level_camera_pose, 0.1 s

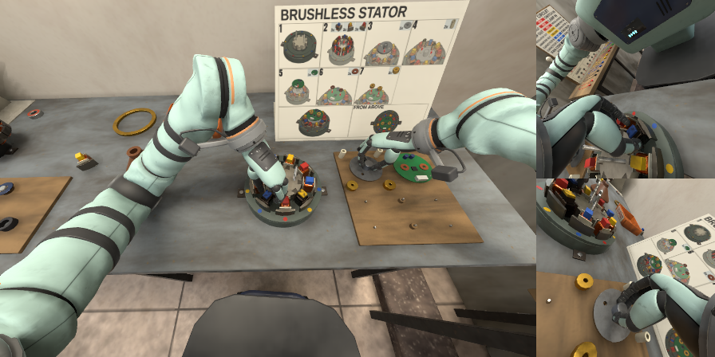R 239 355 268, 0 100 1, -71 -1 70, 12, tips 13 27 104, 20 51 105, 5 52 105. L -5 317 169, 0 100 0, -77 0 63, 15, tips 12 -19 105, 13 -58 105, 5 -37 63. Base. Head 3 41. Camera 1230, -2 84 54, 100 2 0
R560589317500600501429499570012t500500500i500500500m500500500 L499579292500600500423500563015t500500500i500500500m500500500 B500500500 E500500

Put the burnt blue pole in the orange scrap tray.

R560589317500600500429500570000t501515495i499493498m500493497 L498579292500600500423500563016
